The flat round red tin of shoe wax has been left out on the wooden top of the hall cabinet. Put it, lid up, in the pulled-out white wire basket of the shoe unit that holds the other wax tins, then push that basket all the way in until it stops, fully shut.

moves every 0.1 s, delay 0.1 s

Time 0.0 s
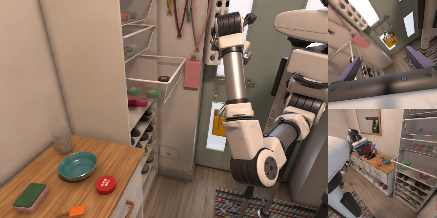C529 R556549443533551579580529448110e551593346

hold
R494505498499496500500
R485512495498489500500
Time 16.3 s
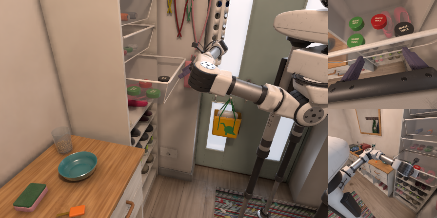C529 R516594518426564520526500597094e529562422

R482499505
R479499506
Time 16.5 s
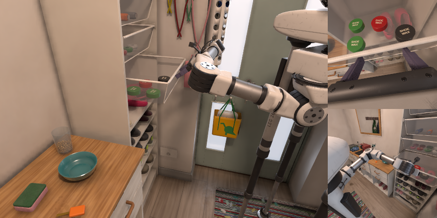C529 R512594519426565520526500597095e529563421

R475499507
R471499508
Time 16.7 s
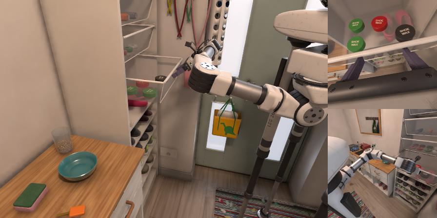C529 R507594521426565520526500597094e529563421

R467500509
R465500509
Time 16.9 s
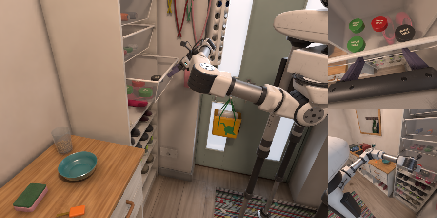C529 R500594523426565520526500597095e529564422

R465500509
R464499510
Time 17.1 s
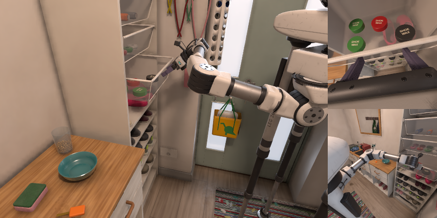C529 R492594524426565520526500597094e529565423

R464499510
R465499510
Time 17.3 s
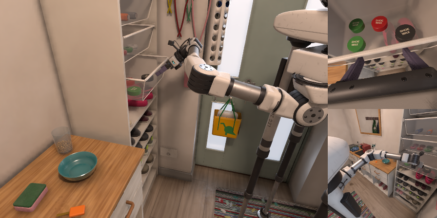C529 R484594527426565520526500597094e529565425

R466499509
R468499508
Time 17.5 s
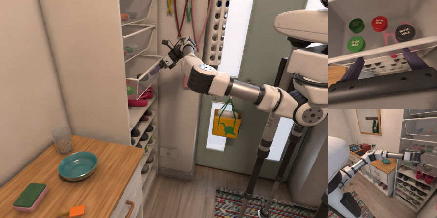C529 R477594529426565520526500597094e529566428

R472499507
R477499506
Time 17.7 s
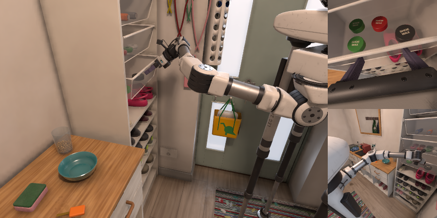C529 R471594530426565520526500597095e530567430

R484499505
R489500503
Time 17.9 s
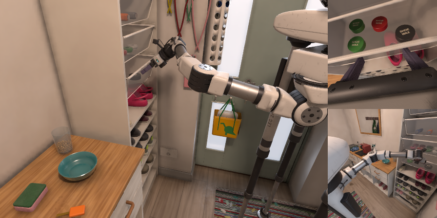C529 R467594531426565520526500597095e530567432

hold
R496500501
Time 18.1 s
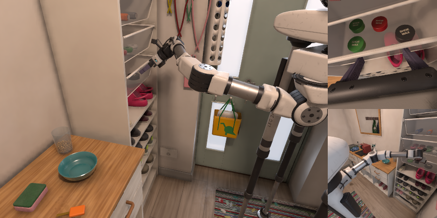C529 R466594531427565520526500597095e531567433

hold
hold
R505494498500500501503
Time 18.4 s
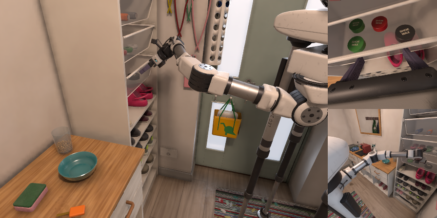C529 R466594531427565520526500597095e531567433

R515488496500500501514
R527482493
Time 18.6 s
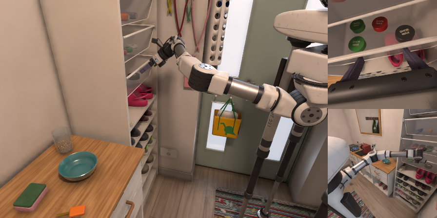C529 R469591531426565519526500597094e530566432

R534479491500501500516
R534479491
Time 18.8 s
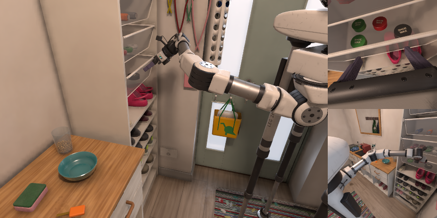C529 R474588529426564520526500597110e530564430

R531481492500500500500
R524484493
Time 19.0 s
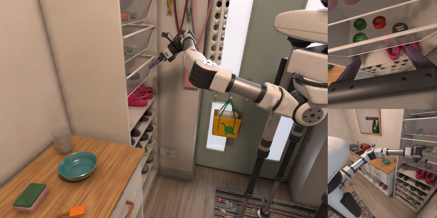C529 R483582527426564520526500596110e531560426

R518489495
R510495497
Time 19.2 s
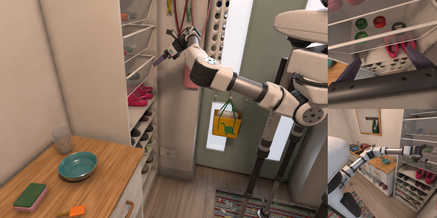C529 R486580526426564520526500596110e531559426

hold
R500500500
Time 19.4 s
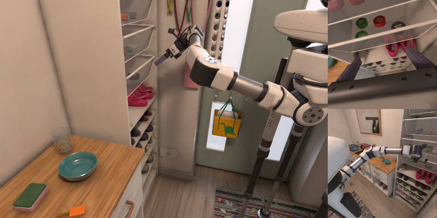C529 R488579526426564520526500596110e531558425

hold
hold
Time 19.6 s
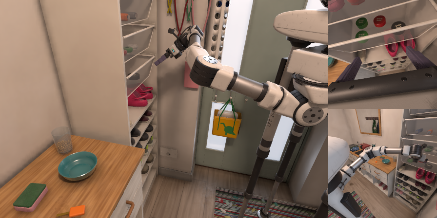C529 R488579526426564520526500596110e531558425

hold
hold
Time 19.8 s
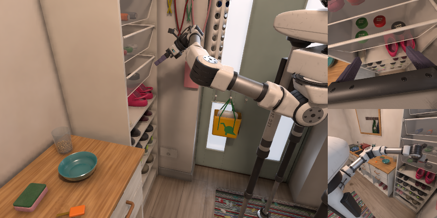C529 R488579526426564520526500596110e531558425

hold
hold
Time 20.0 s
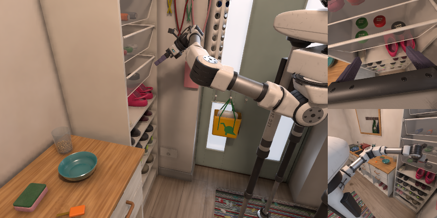C529 R488579526426564520526500596110e531558425

hold
hold
